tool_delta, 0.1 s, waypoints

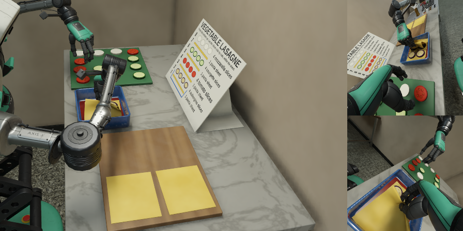R -213 706 1077, 0 100 0, -45 0 89, 0, tips 18 38 123, 24 54 124, 6 46 125, -10 43 56, -22 42 51. L -333 648 1307, 1 100 -1, -79 1 61, 61, tips 15 -8 124, 24 -85 125, 6 -85 125, -10 -40 66, -21 -40 59. Base. Camera 771, 4 57 82, 100 -6 0

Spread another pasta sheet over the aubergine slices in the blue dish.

R496525520500500503501t500522490i497490496m499488492r500500500l501500500 L500499500500500500501t500501500i500500500m500500500r500500500l499500499 B500500499
